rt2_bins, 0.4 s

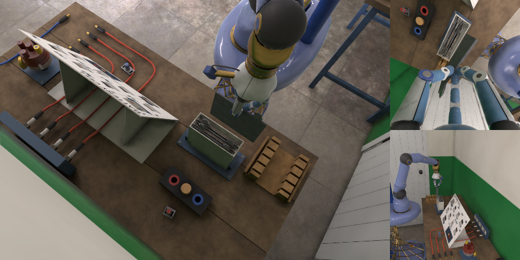R 417 132 1081, 0 0 -100, -100 -1 0, 0, tips 0 -10 146, 5 4 145, -6 4 145. Base. Camera 758 193 1629, -37 -19 -91, -58 81 7

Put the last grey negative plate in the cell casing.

0 133 111 123 130 126 128 223 128 128 128 128 128 128 128 128 128 128 128 128
